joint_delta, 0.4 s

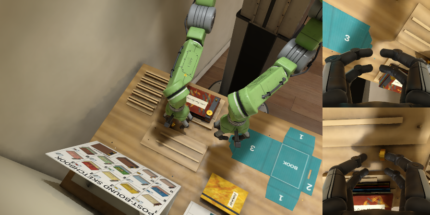R joints -21 -9 47 48 147 105 -114, 464 -51 19, 0 0 -100, 21 -98 0, 35, tips 18 -25 147, 18 26 146, -18 25 147, -18 -25 146. L joints -6 -22 45 86 125 140 -101, 416 166 117, 0 0 -100, 61 -79 0, 12, tips 18 14 131, 18 -14 131, -18 -14 131, -18 14 131. Torso joints 842. Base. Camera 779 252 1014, -28 -36 -89, -66 75 -9

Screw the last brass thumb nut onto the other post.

R492501499500500501507499t500500500i500499500m500500500r500500500 L500500500500500500500499t500500500i500500500m500500500r500500500 B500500500
